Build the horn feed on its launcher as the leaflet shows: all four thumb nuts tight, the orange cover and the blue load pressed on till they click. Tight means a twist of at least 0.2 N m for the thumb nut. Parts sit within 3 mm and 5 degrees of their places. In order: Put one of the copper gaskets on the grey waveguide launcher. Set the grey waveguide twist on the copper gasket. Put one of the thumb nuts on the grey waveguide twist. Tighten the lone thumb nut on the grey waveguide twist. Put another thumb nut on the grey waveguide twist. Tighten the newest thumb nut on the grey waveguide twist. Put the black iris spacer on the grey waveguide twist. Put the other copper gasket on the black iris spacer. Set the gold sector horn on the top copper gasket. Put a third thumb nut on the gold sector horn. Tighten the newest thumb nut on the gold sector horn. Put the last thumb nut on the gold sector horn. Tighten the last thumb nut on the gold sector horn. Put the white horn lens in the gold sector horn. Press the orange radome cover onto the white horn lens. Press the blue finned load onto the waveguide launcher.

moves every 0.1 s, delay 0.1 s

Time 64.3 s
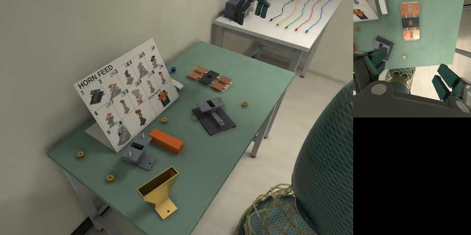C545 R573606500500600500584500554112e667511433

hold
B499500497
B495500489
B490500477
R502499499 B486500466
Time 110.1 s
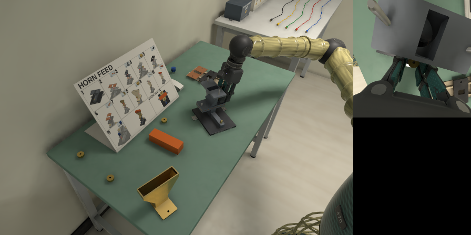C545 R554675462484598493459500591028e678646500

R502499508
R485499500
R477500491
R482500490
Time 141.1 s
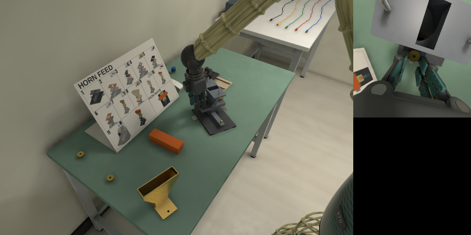C545 R526674449515599508546500411028e601530428

R496498494500477499500
R497499497499491500486
hold
hold
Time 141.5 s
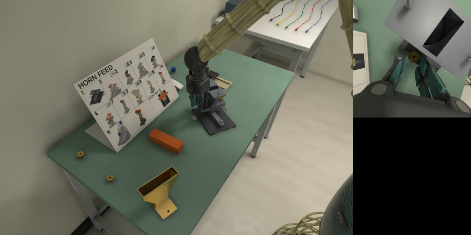C545 R525674448512599511569500427024e603531431

hold
hold
hold
hold
R500500501500507500500
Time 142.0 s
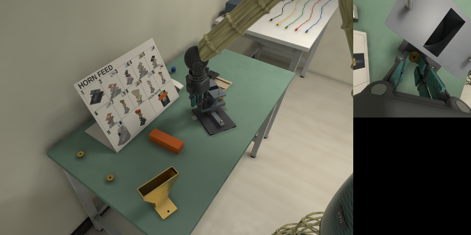C545 R525674448512599511568500427023e603531431

R499500501500514499500
R499500501501511499500
R500500500501505500500
hold
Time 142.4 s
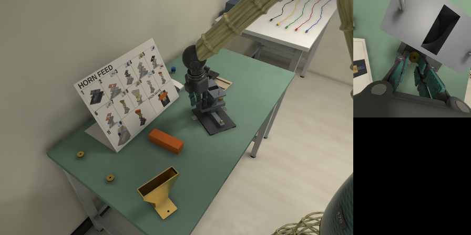C545 R525674448514598510559499419023e601531429

hold
R500499499500501500514
R500499499500501500511
hold
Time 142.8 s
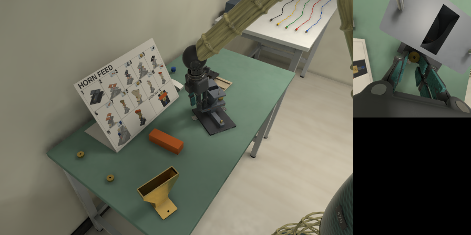C545 R525674448514599509559499419037e601531429

hold
hold
hold
R496486497e507496499
R490470493e512492495
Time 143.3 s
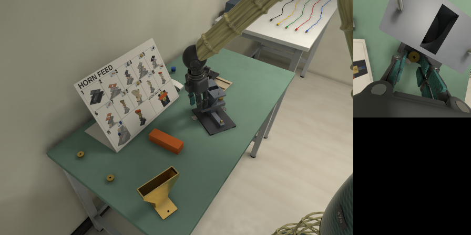C545 R525673448515598510558499419034e602530429

R485454493e515489492
R483449498500499501504e516489494
R485454517499498501500e517495507
R490467537498496501506e516504520
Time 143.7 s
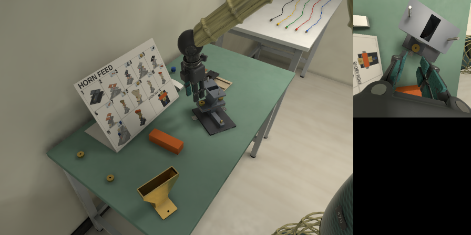C545 R518654447513599510559500419038e609526428

R495486552498495502500e514513531
R500501558498495502504e512518536
R505510560499495502500e511520538
R508514560499495502503e512521537
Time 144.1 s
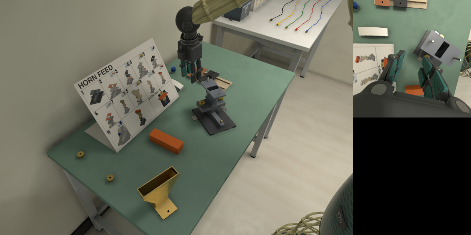C545 R517649469510599507564499423045e614533442

R513516558499495503500e514521536
R517518556499495503504e517521535
R523520553499495502500e520522533
R527523549499495502500e523522531
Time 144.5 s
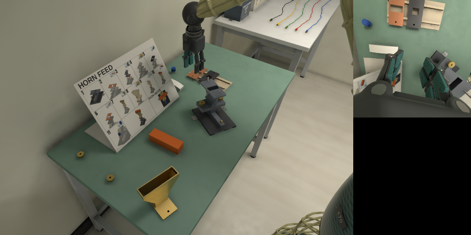C545 R523656494506600505570500428053e621543458

R531525545499495502503e526522530
R535526542499495502506
R537527540498495502500
R536527539498495502503
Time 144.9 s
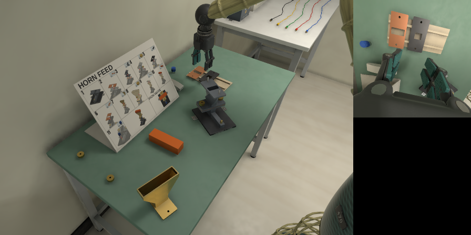C545 R536667513503600502575500434059e633552470

R534525537499496501500e514512512
R531523533500497501500e499502501
R524517525500497501500e493498497
R518510517500498501500e493499499
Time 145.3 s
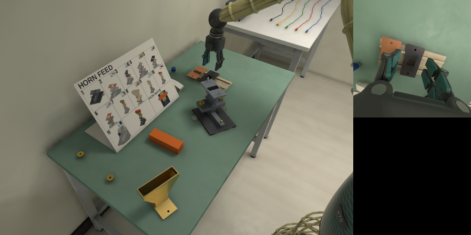C545 R550678529500600500579500439062e636555473

R510503508e495500500
R503500501501500499504
hold
R499499497500500500497
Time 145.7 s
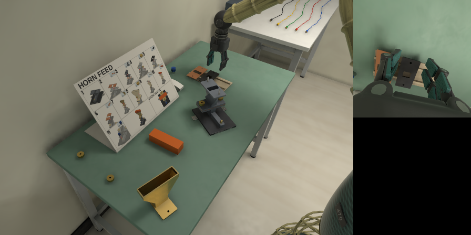C545 R554680533500600500580500440066e635554472

R500499498
hold
hold
hold
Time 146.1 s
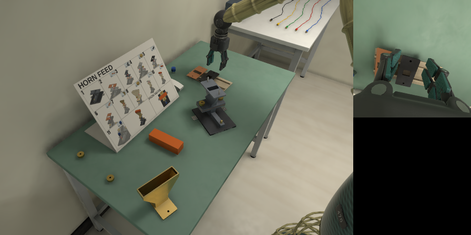C545 R554679532500600500580500440063e635555473

hold
hold
hold
hold
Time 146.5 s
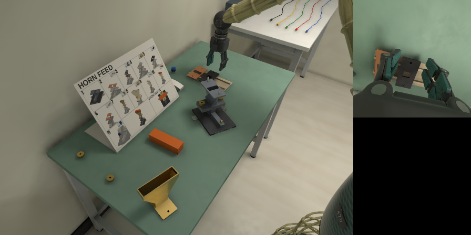C545 R554681533500600499580500440063e635555473

hold
hold
hold
hold
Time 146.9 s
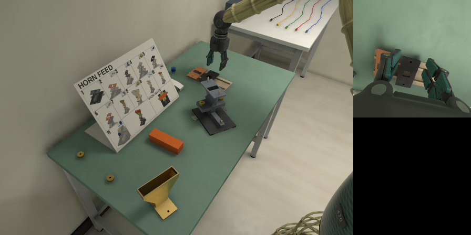C545 R554680533500600499580500440063e635555473

R501500500
hold
hold
hold
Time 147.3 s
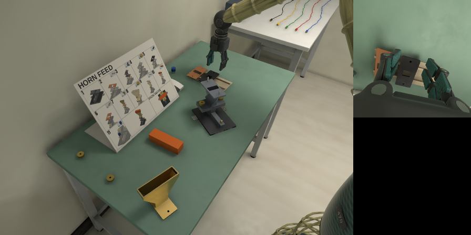C545 R554680533500600499580500440063e635555473

hold
hold
hold
hold
